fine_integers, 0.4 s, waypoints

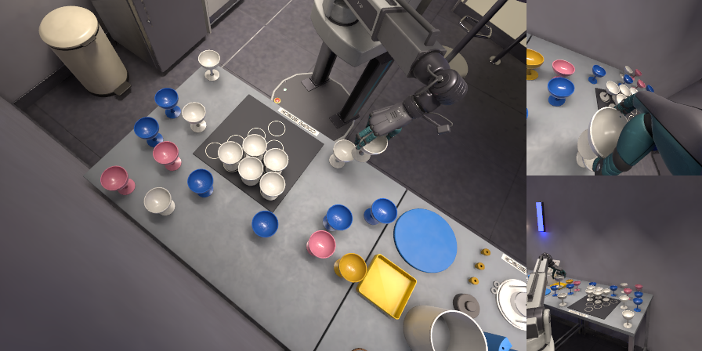R 421 584 260, 0 1 -100, 96 -29 0, 83, tips 15 -1 122, 24 98 121, 6 95 123, -8 28 66, -17 31 58. Base. Camera 940 718 981, -22 -27 -94, -85 52 5
42090,58396,26018,-25168,-18652,-135,8260,1547,-69,12227,2377,9842,12072,614,9541,12269,-766,2811,6573,-1691,3058,5752,0,0,0

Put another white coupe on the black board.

48288,51148,24374,-27180,-15703,-196,6757,1554,913,12248,2355,9514,12161,619,8975,12281,-862,2930,6300,-1648,3086,5792,-1,1,0
